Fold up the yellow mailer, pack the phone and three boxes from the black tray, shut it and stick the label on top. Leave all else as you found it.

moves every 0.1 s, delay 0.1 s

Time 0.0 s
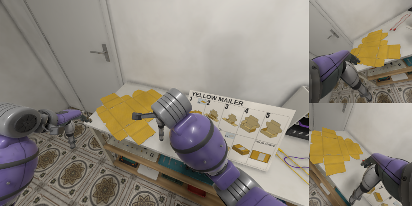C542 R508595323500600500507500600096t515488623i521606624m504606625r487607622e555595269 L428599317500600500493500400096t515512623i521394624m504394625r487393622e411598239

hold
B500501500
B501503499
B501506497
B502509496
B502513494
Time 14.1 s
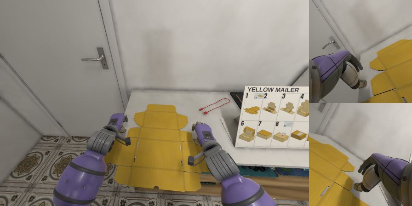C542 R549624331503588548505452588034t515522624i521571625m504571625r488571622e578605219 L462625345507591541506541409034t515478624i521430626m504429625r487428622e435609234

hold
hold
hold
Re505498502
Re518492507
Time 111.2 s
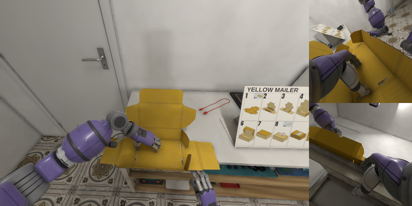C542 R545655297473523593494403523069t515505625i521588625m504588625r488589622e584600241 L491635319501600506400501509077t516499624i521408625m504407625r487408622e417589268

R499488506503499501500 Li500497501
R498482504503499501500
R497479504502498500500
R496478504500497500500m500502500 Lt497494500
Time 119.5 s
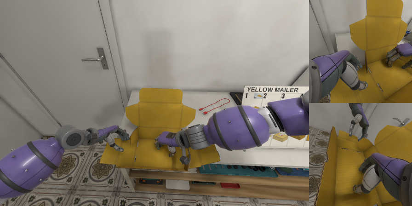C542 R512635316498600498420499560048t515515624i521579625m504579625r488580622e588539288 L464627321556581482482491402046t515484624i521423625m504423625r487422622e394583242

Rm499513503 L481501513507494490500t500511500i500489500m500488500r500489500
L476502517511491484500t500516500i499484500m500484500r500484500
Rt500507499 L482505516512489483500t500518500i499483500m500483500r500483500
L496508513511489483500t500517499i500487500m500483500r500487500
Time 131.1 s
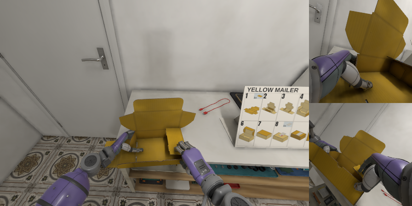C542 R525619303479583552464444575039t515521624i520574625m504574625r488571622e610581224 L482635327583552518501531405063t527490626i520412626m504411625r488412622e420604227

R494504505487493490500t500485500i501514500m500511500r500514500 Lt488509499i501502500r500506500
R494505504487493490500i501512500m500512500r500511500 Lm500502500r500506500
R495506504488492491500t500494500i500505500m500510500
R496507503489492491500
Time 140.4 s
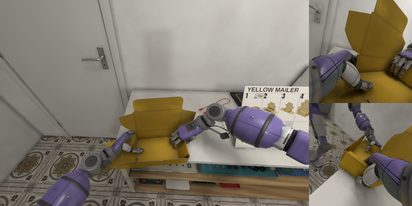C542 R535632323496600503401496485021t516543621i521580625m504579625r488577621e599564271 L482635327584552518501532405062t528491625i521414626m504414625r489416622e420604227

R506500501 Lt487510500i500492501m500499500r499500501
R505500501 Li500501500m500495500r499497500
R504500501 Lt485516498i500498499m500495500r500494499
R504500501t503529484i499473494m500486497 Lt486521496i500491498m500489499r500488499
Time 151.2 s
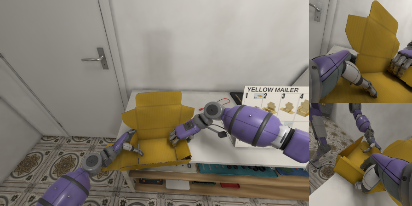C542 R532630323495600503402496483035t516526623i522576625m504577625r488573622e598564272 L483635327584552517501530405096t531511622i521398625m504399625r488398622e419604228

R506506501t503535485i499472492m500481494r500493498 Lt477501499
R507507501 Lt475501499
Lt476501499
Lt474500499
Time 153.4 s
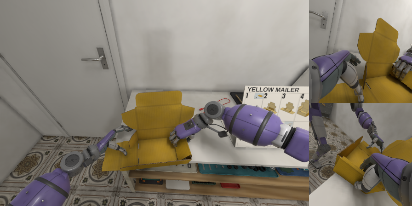C542 R532630323495600503402496483034t516525623i522574625m504575625r487570621e598563272 L465626323583553518501532405096t497510619i521398625m504399625r488398622e407596221

L493499498
Lt507498501
hold
Lt501499500
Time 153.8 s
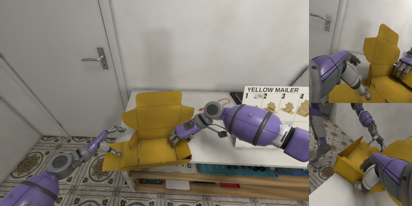C542 R532630323495600503402496483034t515525623i522574625m504574625r487570621e598563272 L462625322583553518500532405095t514508624i521398625m504399625r488398622e407596220

hold
L500500500
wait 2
R501503499500502499500 L483497490501498501500t500496500i500504500m500503500r500502500
R502502498500503499500 L468494481503496503500t500490500i500509500m500509500r500508500
R502502496500505499500 L470496477504496503500t500487500i500512500m500512500r500512500
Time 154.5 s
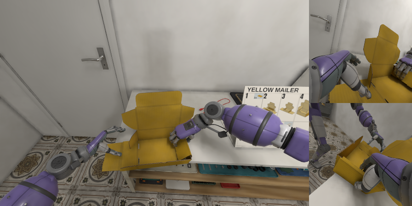C542 R532630323495600503401496485034t515525623i522574625m504574625r487570621e599563271 L456624319582554521502533406090t515505624i521401625m504400625r488399622e405594214

R502502495500506499500 L483499479503496502500t500487500i500512500m500512500r500511500
R502502495500506499500 L495502480502497501500t500487500i500512500m500512500r500511500
R501502495500505499500 L504504480501498501500t500493500i500505500m500511500r500511500
R501502496500505499500i498477493m500484495r501496499 L508505481501499501500t500495500i500505500m500505500r500505500
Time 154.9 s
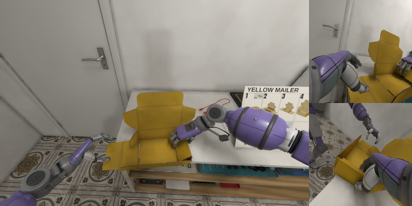C542 R533630321496600504400496493034t513525623i522573625m504574625r487571621e602562269 L450624310579555527506537407058t515489624i521417625m504416625r488414622e408593203

R501502497500504499500 L509505483501499501500t500497500m500501500r500505500
R501504498500503499500 L510505487501499501500t501483498i500511499m500503499
R501506499t507537485 L511506491t500499500i500502500m500501500
R501508499 L513505496t501487498i500509499m500506499
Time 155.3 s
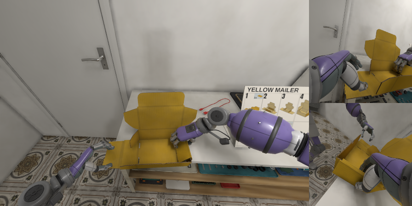C542 R533630321496600504400496498033t512525623i521572625m504574625r488571621e603562268 L454626304577556529507538408041t516479624i521424625m504421625r488420622e413593197

R501509499 L513504499t499508501i500496501m500500501
L509503500i500497500
Rt507539483m500487496
R501509499 Li500498500m500499500
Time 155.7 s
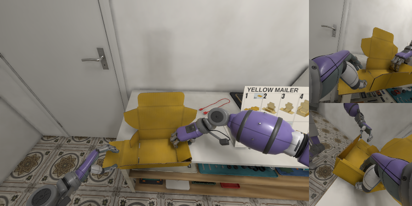C542 R533630321495600505400496497033t512525623i521572625m504574624r488571621e603563268 L459628303577556529507538408047t515484624i521422625m504422626r488420622e414594197

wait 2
L500500501
hold
L500500502
hold
L500500501
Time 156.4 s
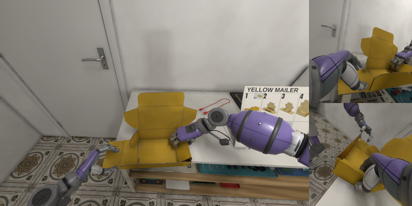C542 R533630321495600505400496497033t512525623i521572625m504574624r488571621e603563268 L459628303577556529507538408050t514485625i521421625m504421625r488420622e414594197

hold
hold
L503503491502495500500
L508505482503490500500e528501471
L515504488
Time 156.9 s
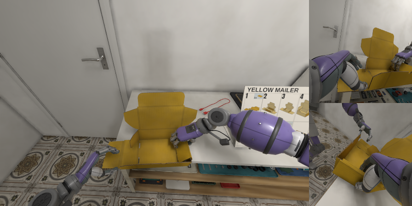C542 R533630321495600505400496498033t512525623i521572625m504574624r488571621e603563268 L460628299575556536513541410050t514485625i521421625m504421625r488420622e420594190

L520502500
L516501511500499500500
L509500517
L505499522
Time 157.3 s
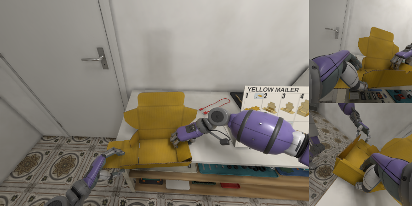C542 R533630320495600505400496498033t512525623i520572625m504574624r488571621e603562268 L467628303574555538516541410050t514486625i521421625m504421625r488420622e421596193

L504499523
L508499523t501499500
L510499520500500500500
L507499513
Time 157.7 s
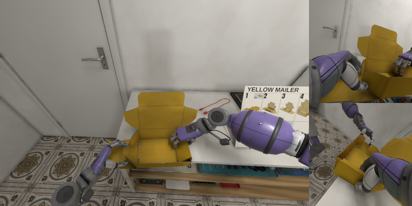C542 R533630321496600505400496498033t512525623i520572625m504574624r488571621e603562268 L469628311574555538515541410051t515487625i521421625m504421625r488420622e417597201

Lt500498500
hold
Lt500497500
hold
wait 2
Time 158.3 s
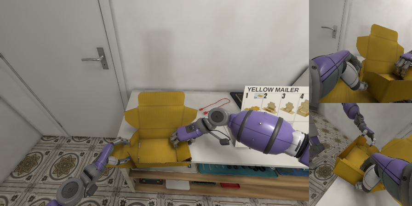C542 R533630321496600505400496498033t512525623i520572625m504574624r488571621e603562268 L470628313574555538515541410050t515486625i521421626m504421625r488420622e415598205

L501501501
Lt500497499
hold
hold
L500499508499501500500t500504500i500494500m500494500r500495500
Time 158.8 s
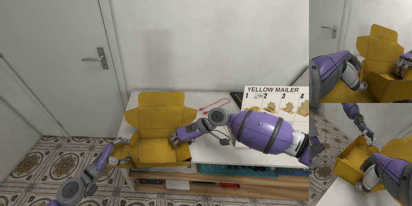C542 R533630321496600505400496498033t512525623i520572625m504574624r488571621e603562268 L470628313574555538515541410049t515485624i521421625m504421625r488420622e415598205

L500498514498502500500t500507501i500492500r500494500e486497520
R501509499 L509498516498501500500t501507501i500491500e501505517
L521499512t501506500i500493500
Rm501488497r500496500 L529500505499500500500t502503500i500495500
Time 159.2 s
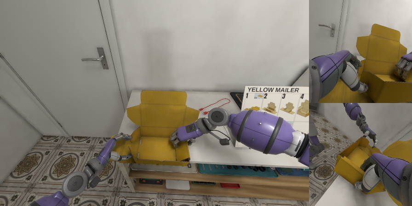C542 R533630321496600505400496499033t516525623i520573625m503573624r488568620e603562267 L474627318575556536514539409061t513491624i521415626m504416625r488415622e416600211

L532502500i500496499
L529503497t505504500m500497501
L525504496t507505500m500494501
Rt504540483r500501500 L519505496t511506501m500492502
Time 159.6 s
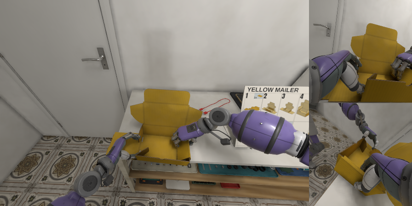C542 R535630322497600505400497499033t515522624i519570624m503570624r488566620e604562267 L483627317574557535513539409054t506488623i522416625m504421624r488415622e427604209

Rr500503501 L510505499t514508501m500490502
L494503503t517509501m500489502
Ri501481494r500499500 L477502505t518510500i498493500m500487502
L465500503t516511499m499486502
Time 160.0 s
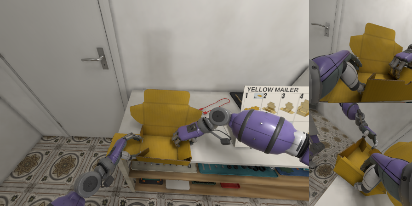C542 R534630321496600505400496499033t516522623i520570624m504570624r488568621e603562267 L479627317575557535512539409059t518490625i522414625m504418625r488415622e420602210

L462498499i498496500m500488502e461478502
Rr500501500 L474499498t499501500i499500500m500497500
Lt493484500i500509500m500507499
Lt493467497i500518500m500514498
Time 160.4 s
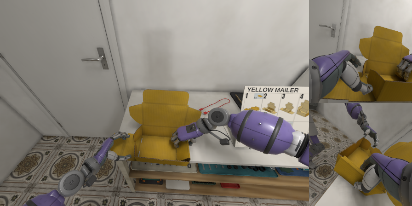C542 R533630321496600505400496499032t516523623i520571624m504570624r488567621e603562268 L469626317575556535514539409067t522493624i520412625m504409626r488415622e409596211

Rr500499500 Lt493498500i501502500m500502499
Lt496506501i501498500m500501500
Lt497516501i501492500
L499500500t499507500i500497500m500501500
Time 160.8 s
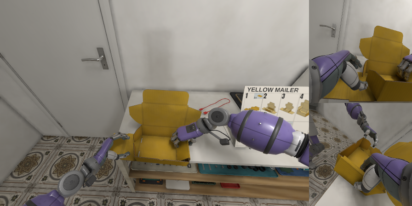C542 R533630321496600505400496499032t516523623i520571624m504571624r488567621e603562268 L469626317575556535514539409057t515488624i521417625m504415625r488415622e409596211

hold
hold
hold
L497503505493506497500t500505500i500495500m500495500r500495500
L494506510487512493500t500511500i500490500m500490500r500490500
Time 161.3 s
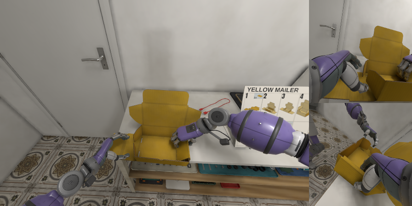C542 R533630321496600505400496499032t516523623i520571624m504571624r488567621e603562268 L469627317576556534513537408061t515491624i521415625m504415625r488415622e408596213

L491507513484515492500t500515500i500485500m500485500r500486500
Rr500501500 L492507513484515492500t500517499i500485499m500483500r500485500
L496507512485513493500t500517495i500484495m500482497r500483497
L500506511488511495500t500516493i500484492m500483493r500483493
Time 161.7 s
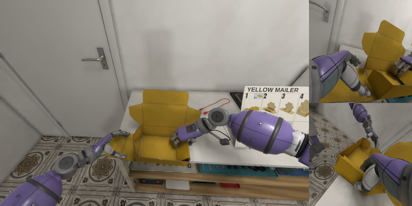C542 R533630321496600505400496499032t516523623i520571624m504571624r488567621e603562267 L466629321586551504496515401096t515509624i521397625m504397625r488397622e405595227

Rr500498500 L509506509492507497500t500517491i500483490m500484490r500484490
L518505506t499517489i500482487m500484488r500485489
L522506503t499514490i500486489m500487490r500485489
Rr500502500 L521504502500500500500t501508492m500491493
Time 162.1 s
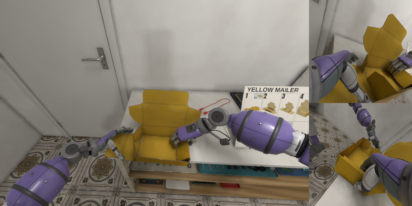C542 R533630321496600505400496499032t516523623i520571624m504571624r488567621e603562268 L471631323588547492488506401096t514530613i521376612m504376613r488377610e407596234

L520504501
L518503500
Rr500497499 L511502499t500501499
hold
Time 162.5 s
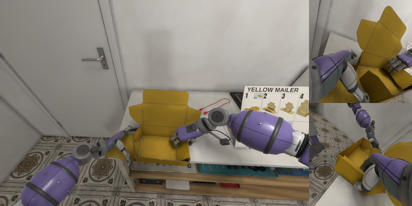C542 R533630321496600505400496499032t516523623i520571624m504571624r488569621e603562268 L479633323588547491487506401096t516536607i521370607m503370608r488369605e410598235

hold
Rr500499500
L501500501
L506500500
Rr500501500 L511500499
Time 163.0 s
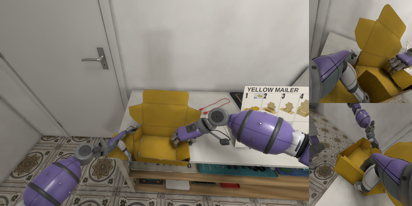C542 R533630321496600505400496499032t516523623i520571624m504571624r488566621e603562268 L481633323588547492487506401096t515537606i521370607m503370608r488369605e410598235

L514500499
L514500500
Rr500498500
L505501499
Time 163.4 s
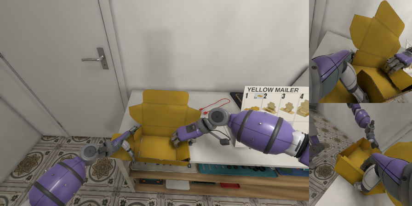C542 R534630321496600505400496499032t516523623i520571624m504570624r488567621e603562267 L485632323588547491487506401096t514537605i520369605m503370608r488369605e412599236

L504501500t502499501i502502502
Rr500502500 Li502503502
Lt503499501i502503503
Rt502531489i500485496m500493498 Lt502497503m501503502r500504503
R498505498498501499500t501511498i500495499m500498500r500499500 Lt502495506i501502502m501505505r500506505
R498502499499502500500t500499500i500501500m500501500 Lr500506505
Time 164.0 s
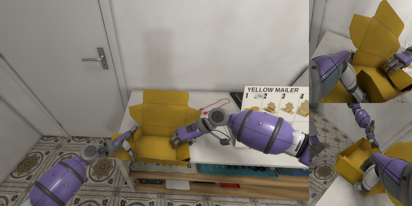C542 R533630321496600505400496499033t516523623i520571624m504570624r488568621e603562267 L485632323588547491487505401096t514537605i520368606m504370608r488370605e412599236

R498500500499502500500t500499500i500501500r500500501 Lm500505504r500505504
R498497502499503500500t500500499i500502500m500503500r500502500 Lt501499500
R498495502500503500500t501501499i500503500m500503500r500503500 Lt500496502i500505503m500502500
R498494502501503500500t501498499i500506500m500506500r500507500 Lt500496502
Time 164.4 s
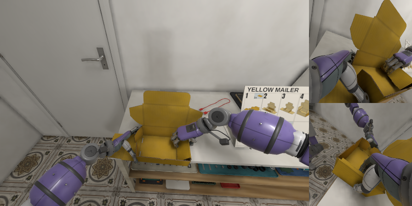C542 R533630321497600503400496503041t515516624i520573624m504572624r488569621e603562267 L486632323588547491487505401096t514536607i521369607m504376613r488377611e412599236

R499495502t501495500i500511501m500508501r500512500 Lt500494504i500504502r500501501
R499497501500501500500t500496501i501512501 Li500502502m500501501
Ri501508500r500506500 Lt500497502m500502501
Ri501500500m500502501
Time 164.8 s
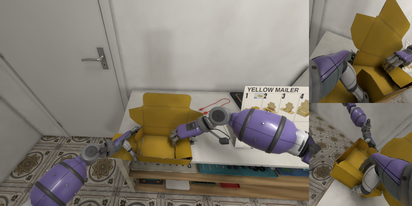C542 R533628322497600504400496506056t516510624i521583625m504580625r488579621e604561267 L486632323588547491487506401096t514533609i521372608m504376613r488378612e412599236

Rt500503501 Li500502501m500502501r500501500
Rt500506500i500498500m500499500r500498500 Lt500497502m500502501
Rt500512499i499496500m500496499r500497500
Rt501518498i499492500m500494499 Lm500502501
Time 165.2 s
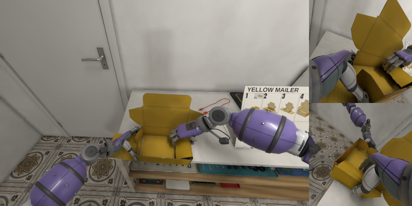C542 R533628322497600504400496506057t515510625i521584625m504581625r488580621e604561267 L486632323588547491487506401096t514533609i521373609m505376614r488379612e412599236

Rt501518498i499492500
Ri500493499m500494499r500498500
Rt501511499i500497500m500497500r500496500
Rt501507499i501500500m500499500 Li500500501
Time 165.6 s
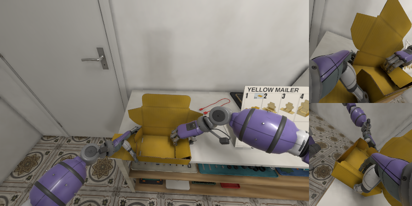C542 R533628322497600504400497506043t515518624i521576625m504575624r488577621e604561267 L485632323588547491487506401096t514533609i521373609m504377614r488379612e412599236

Rt501505500i500502501m500501501 Lm500502501
Rt501503500i500503500
Rt501502500i500503500 Li500501500
Rm500501500 Lm500503501r500500501
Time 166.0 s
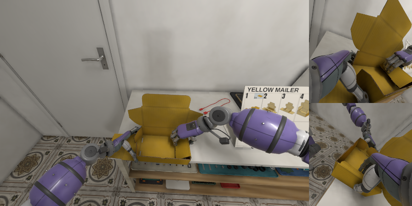C542 R533628322497600504400497506045t514517625i521578626m504576625r488574621e604561267 L485632323588547491487506401096t514533609i521372609m504377614r488379612e412599236

Rt501502500
Ri500501500 Lt500497503m500503502
Rt501502500
hold
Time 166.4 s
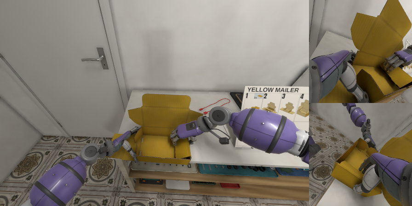C542 R533628322497600504400496506048t514515625i521580625m504577625r488574621e604561267 L486633323588547491487506401096t514533610i521372609m504377614r488379613e412599236

Ri500501500 Lt500496503i500501501r500501500
Lm500504501
hold
Lm501504502
